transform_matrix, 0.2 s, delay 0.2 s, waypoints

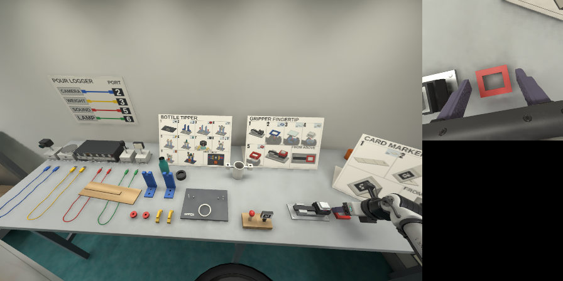R 751 -409 37, 39 12 -91, 29 -96 0, 71. Base. Head 20 39. Camera 251 29 689, 73 27 -63, 34 -94 0
matrix: 0.874 0.290 0.389 0.751 0.264 -0.957 0.121 -0.409 0.408 -0.003 -0.913 0.037; gripper: 0.071
base: 0.000 0.000 0.000
head: 0.350 0.679

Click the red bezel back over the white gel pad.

matrix: 0.874 0.290 0.390 0.751 0.264 -0.957 0.119 -0.409 0.408 -0.001 -0.913 0.019
head: 0.347 0.679
